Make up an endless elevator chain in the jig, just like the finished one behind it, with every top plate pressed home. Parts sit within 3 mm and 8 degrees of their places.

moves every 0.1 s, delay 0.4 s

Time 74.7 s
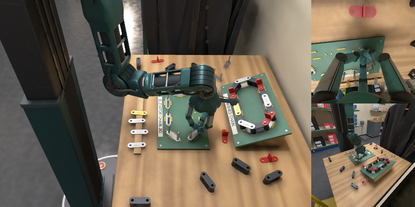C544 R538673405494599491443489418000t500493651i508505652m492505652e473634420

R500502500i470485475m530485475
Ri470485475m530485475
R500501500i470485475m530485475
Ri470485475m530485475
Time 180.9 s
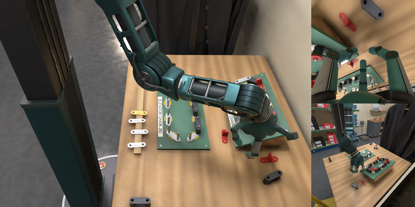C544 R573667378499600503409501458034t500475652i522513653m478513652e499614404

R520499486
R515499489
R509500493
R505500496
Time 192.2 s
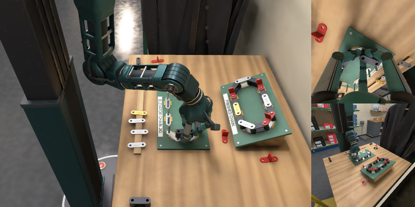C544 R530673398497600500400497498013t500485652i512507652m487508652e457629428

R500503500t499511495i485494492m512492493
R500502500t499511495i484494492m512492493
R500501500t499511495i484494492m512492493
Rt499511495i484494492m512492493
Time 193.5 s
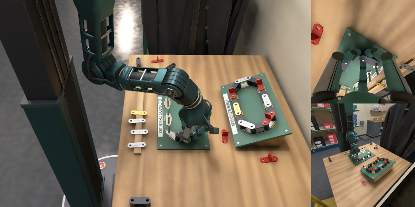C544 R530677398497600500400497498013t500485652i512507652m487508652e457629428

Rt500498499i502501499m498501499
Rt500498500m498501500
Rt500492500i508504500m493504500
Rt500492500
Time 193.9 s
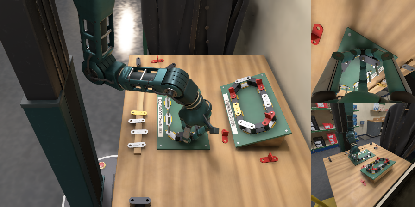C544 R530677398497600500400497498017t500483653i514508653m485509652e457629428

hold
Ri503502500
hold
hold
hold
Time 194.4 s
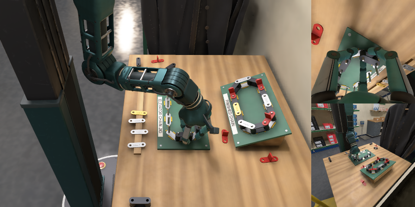C544 R530677398497600500400497498032t500475652i520512652m479512652e457629428

hold
R500497500
R500493500
R500488500
R502484500
R509483502500495499500
R516486504500489498500
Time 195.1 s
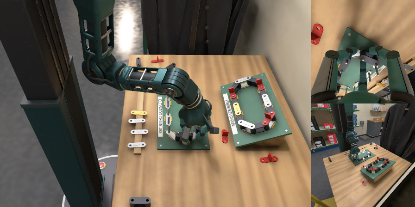C544 R530676398497600500400497498035t500474652i522513652m478513652e457629428

R518490505499486498500
R516494504499486498500
R515497503499485498500
R514499503499485498500
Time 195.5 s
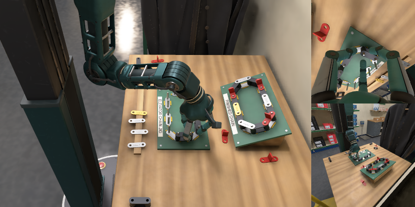C544 R531670398498600500400498496035t500474652i523513652m478513652e459629427

R513500503499485497500
R513500503500485497500
R513500502500485497500
R513500502499485498500
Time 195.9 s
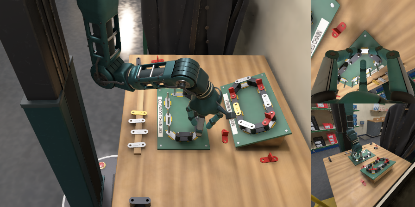C544 R538667399501600498403500475035t500474652i523513652m478513652e465630424

R513500503499485498500
R513500503499485497500
R513500503499485497500
R514500503499486498500
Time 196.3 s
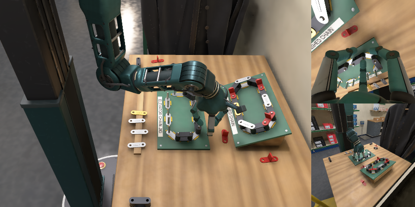C544 R544667400505600497410503456035t500474652i523513652m478513652e469630422

R515500503499487498500
R514501504500488498500
R513502504500490498500
R511503503500492499500
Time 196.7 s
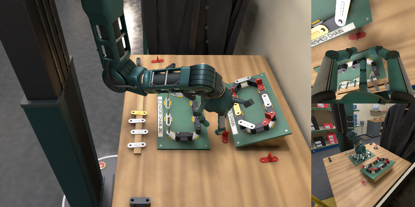C544 R549667401509600497422505437035t500474652i523513652m478513652e474629419

R507507502
R503511500500498499500
R500511499
R499509499500500500500
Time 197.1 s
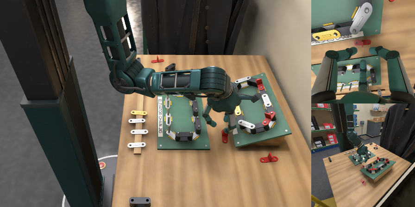C544 R556668403513599498437507422035t500474652i523513652m478513652e480629417

R500506500
R501505501
hold
hold
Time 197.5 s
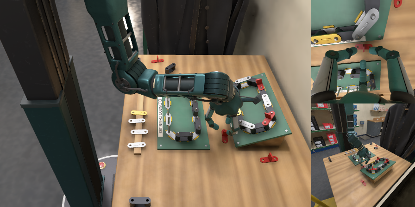C544 R558671403514599498441507420035t500474652i523513652m478513652e481628417

hold
hold
hold
hold
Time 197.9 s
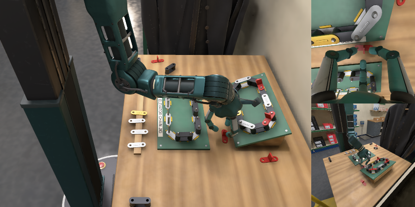C544 R558674403513599498441507420035t500474652i523513652m478513652e481628417

hold
R500501499t500504500i496498500m504498500
R500502498500501499500
R501504498t500504500
R501506498t500504500i496498500m504498500
R500508499t500504500i496498500m504498500
R500509500t500502500i499499500m501499500
R500508500t500503499i496498498m504498498
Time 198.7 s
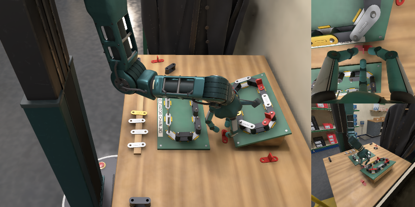C544 R558674403514599498440507420028t500478652i520511652m481511652e480629417

R500505500t500501500i499499500m501499500
R500503500t500502499i497498499m503498499
R500501500t500506497i492496496m508496496
Rt500500501i500500501m500500501
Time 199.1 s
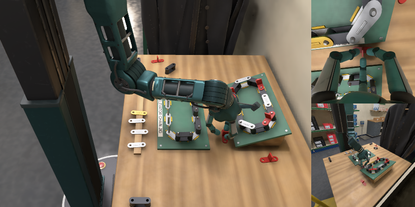C544 R559678402514599498440507420021t500481652i516510652m484509652e480629417

Rt500501500i499499500m501499500
Rt500504499i495497498m505497498
Rt500498501i503502502m497502502
Ri504502502
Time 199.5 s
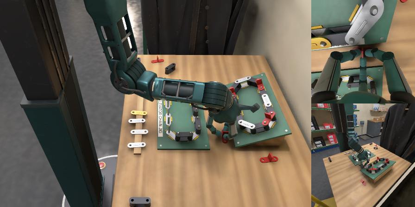C544 R559679402514599498440507420010t500486650i511506650m489506650e480629417

Rt500496502
Rt500502501i499499501m501499501
Rt500505500i497498500m505497500
R500500501501499501500t500506500i496498500
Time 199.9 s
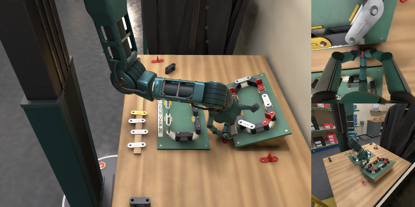C544 R559679402514599498440507420011t500485651i511507651m489506651e480629417

Rt500506500i496497500m505497500
Rt500505500i496498500m505497500
Rt500506500i496497500m505497500
Rt500503499i497498499m504498498
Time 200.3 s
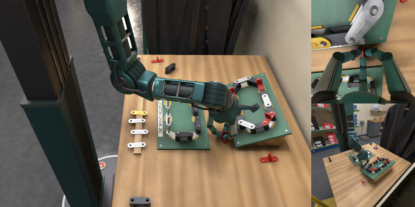C544 R559679402514599498440507420010t500487653i512507652m489507653e480629417

R500501500t500506496i492495495m508495494
Rt500510493i487492491m513492490
Rt500511493i486492490m514492490
Ri487493492m513493492
hold
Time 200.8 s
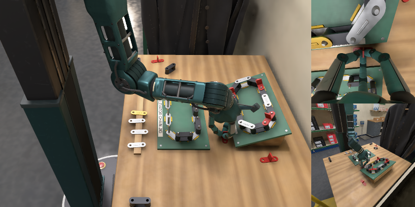C544 R559679403514599499441507420003t500491654i510506654m492505654e481628417

hold
R500496500
R500492500
R500486500
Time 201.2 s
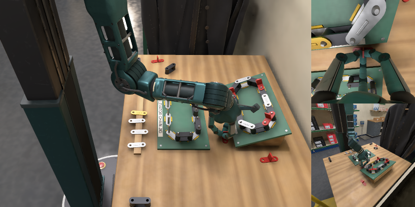C544 R559679403513599499441507420000t500492652i508505652m493504652e481628417

R499480501
R495475507
R490473514500499500500
R483481524
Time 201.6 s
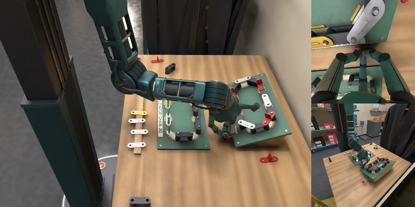C544 R559677403513599499441507420001t500492652i508505652m493504652e481628417

R478492532500498501500
R476498537501497501500
R477500537501496501500
R477501537501496501500
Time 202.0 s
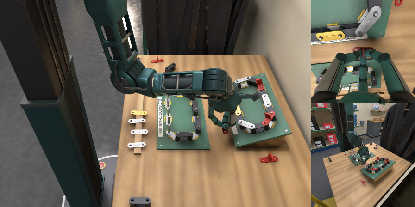C544 R557667406514599499441507419001t500492652i508505652m493504652e480629417

R478500536501497500500
R479500533501497500500
R481500529
R485501523501498501500i487492492
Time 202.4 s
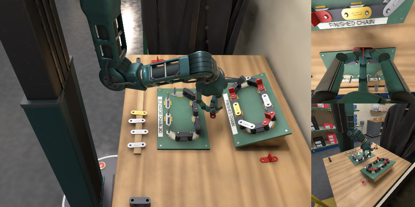C544 R547665421513599500444507417000t500492652i508505652m493504652e469630422

R490501518
R494502512
R496502507
R497502504
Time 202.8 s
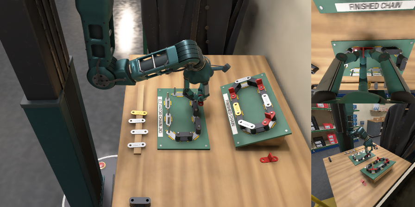C544 R539665434513599501448507415000t500492652i508505652m493504652e459629423

R498502502i488491492m512493493
R499502501i488491492
Ri488491492
Ri488491492
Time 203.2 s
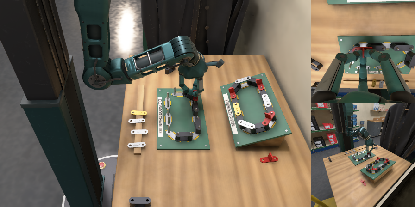C544 R535666441512599502449507414000t500492652i508505652m493504652e456629422

Ri488491492
Ri488491492
Ri488491492
Ri488491492
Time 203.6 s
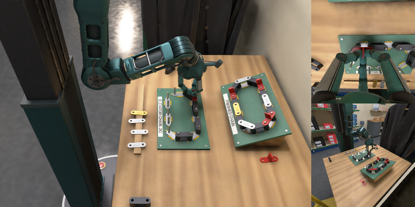C544 R535667442512599502449508414000t500492652i508505652m493504652e456629422

Ri488491492
Ri488491492
Ri488491492
Ri488491492
Ri488491492
Ri488491492
R501500499499499500500i488491492
R501500499498498500500i488491492
R501500499498498500500i488490492
R501500499499498500500i488490492m511493493
R500501500i488490491
R500501500i488490491m511493493
R500502500i488490491m511493493
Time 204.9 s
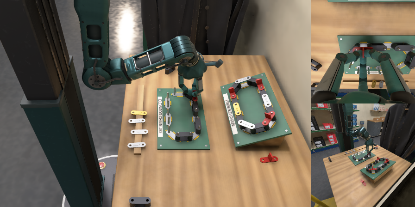C544 R535667441512599500450506413000t500492652i508505652m493504652e456629422

Ri488490492m511493493
R500501500i488490492m511493493
R500501500499500500500i488490492m511493493
R500502500i488490491m511493493
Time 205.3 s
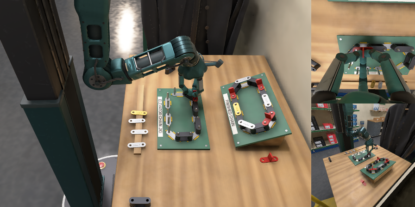C544 R535667441512599500452506413000t500492652i508505652m493504652e457629422

Ri488490491m511493493
R499501500i488490491m511493493
Ri488490492m511493493
R500500500i488490492m511493493
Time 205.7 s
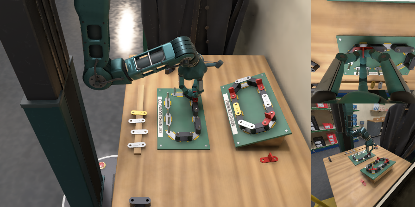C544 R535668441512599499452505413000t500492652i508505652m493504652e457629422

Ri488490492m511493493
Ri488490491m511493493
Ri488490491m511493493
Ri488490491m511493493
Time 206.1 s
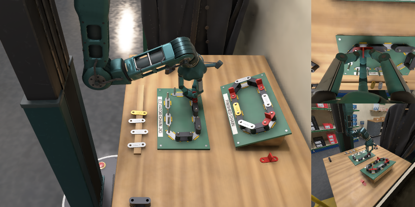C544 R535668441512599499452505413000t500492652i508505652m493504652e456629422

R500500500501500501500i488490492m511493493
R500501500i488490492m511493493
R500502500t501510495i488490492m511493493
Rt501510495i488489491m511493493
R499501500t501510495i488489491m511493493
R499501500t501510495i488489491m511493493
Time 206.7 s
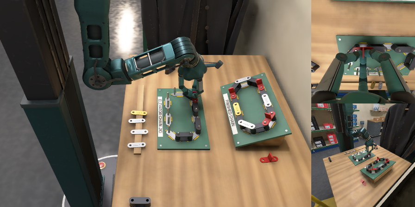C544 R535668441511599499452505413000t500492652i508505652m493504652e457629422

R500502500t501510495i488489491m511493493
Ri488489491m511493493
R500502500i488489491m511493493
Ri488489491m511493493
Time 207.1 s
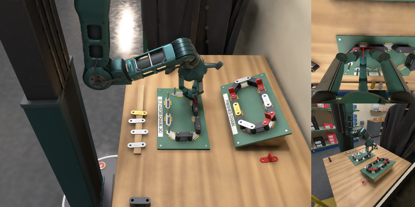C544 R535669441511599500451505413000t500492652i508505652m493504652e457629422

R500500500i488489491m511493493
Ri488489491m511493493
Rt501510494i488489491m511493493
Ri488489491m510493493
Rt501510494i488489491m510493493
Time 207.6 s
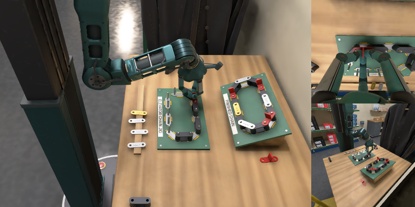C544 R535670441511599500451505413000t500492652i508505652m493504652e456629422

Ri488489491m510493493
Ri488489491m510493493
Ri488489491m510493493
R500501500i488489491m510493494
Rt501511495i488489491m510493494
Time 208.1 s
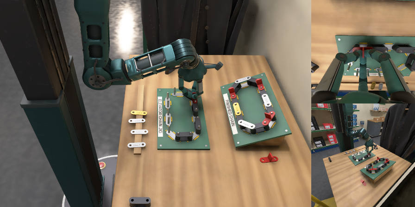C544 R535670441511599500451505413000t500492652i508505652m494504652e456629422

R500502499t501510495i488489491m510493494
Ri488489491m510493493
R500503500i488489491m510493493
Rt501510495i489489492m510493494
Rt501510495i489489492m510493494
R500503500500500501500t501510495i489489491m510493494
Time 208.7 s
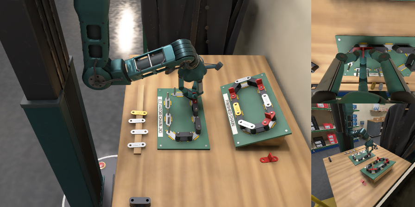C544 R535670441511599500452505413000t500492652i508505652m493504652e456629422

Rt501510495i489489492m510493494
Rt501510495i489489492m510493494
Rt501510495i489489492m510493494
Rt501510495i489489492m510493494
Rt501510495i489489492m509493494
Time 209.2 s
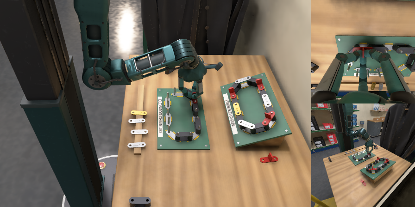C544 R535670441511599500451505413000t500492652i508505651m494504652e456629422

Rt501510495i489489492m509493494
R500502500t501510495i489489492m509493494
R500501500t501510495i489489492m509493494
R500500500t501511494i488489491m509493494
R500498500t501511494i488488491m509493494
Rt501511494i488488491m509493494
R500498500t501511494i488488491m509493494
R500498500t501511494i488488491m509493494
R500498500t501511494i488488491m509493494
Rt501511494i488488491m509493494
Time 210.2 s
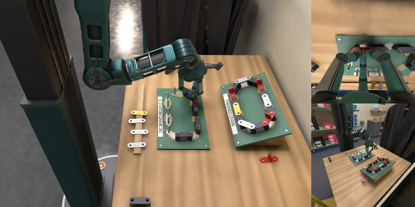C544 R535669441510599500451505413000t500492652i508505652m494504652e457629422

Rt501511494i488488491m509493494
Rt501511494i488488491m509493494
Rt501511494i488488491m509493494
Rt501511494i488488491m509493494
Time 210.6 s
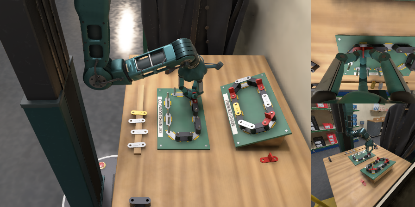C544 R535669441510599500451505413000t500492652i508505652m494504652e457629422

Rt501511494i488488491m509493494
Rt501511494i488488491m509493495
Rt501511494i488488491m509493495
Rt501511494i488488491m509493494
Rt501511494i488488491m509493494
R500500500t501511494i488488491m509493494
R500501500t501511494i488488491m509493494
R500501500t501511494i488488491m509493494
Rt501511494i488488491m508493494
R500500500t501511494i488488491m508493494
Rt501511494i488488491m508494494
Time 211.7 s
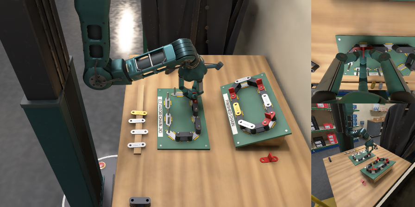C544 R535669441510599500451505413000t500492652i508505652m494504652e457629422

Rt501511494i488488491m508494495
Rt501511494i488490491m508494495
Rt500505498i495494497m504497498
Rt500499500i500500501m501500500
Ri501500500m499500500
Rt500499499i501501499m499501499
Rt500498499i502501499m498501499
Rt500497500i503502500m497502500
Rt500494500i506503500m494504500
Ri504502501m494503501
hold
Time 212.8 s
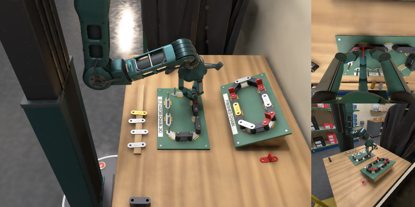C544 R535669441510599500451505413004t500490652i510506652m492505652e457629422

Rt500499501
Rt500499501
hold
hold
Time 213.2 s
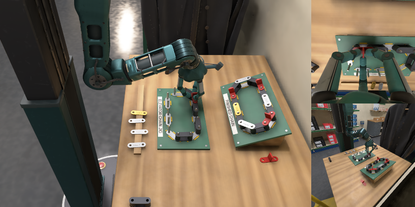C544 R535670441510599500451505413015t500484652i514508652m487507652e457629422

R500497500
R500493500t500498500
R501488497t500499500
R501484493
R505486483501501500500
R509492472501502501500
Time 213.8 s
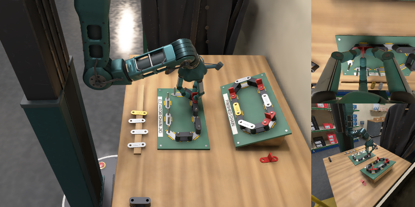C544 R535669441510599500451505413017t500483653i515509653m485508652e457629422

R511497464501504502500
R512500460501504502500
R512501457501504502500
R512500455501505502500
